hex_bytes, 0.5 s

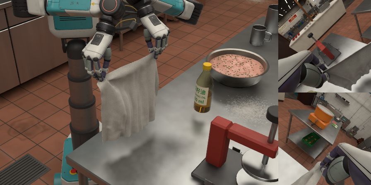R -115 588 991, 7 100 -5, -57 0 -82, 0, tips 16 46 119, 21 59 122, 4 57 122, -12 53 120, -28 56 107. L 56 587 1148, 0 100 0, -69 0 73, 0, tips 18 -49 121, 21 -63 123, 4 -50 124, -13 -50 120, -28 -53 107. Camera 914, 0 55 84, 100 -1 0

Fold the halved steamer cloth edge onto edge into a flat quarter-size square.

7D17A38D6808894714FFF8008008008008008008008008008008008008008008007C79718C876B7F37E9FFF800800800800800800800800800800800800800800800
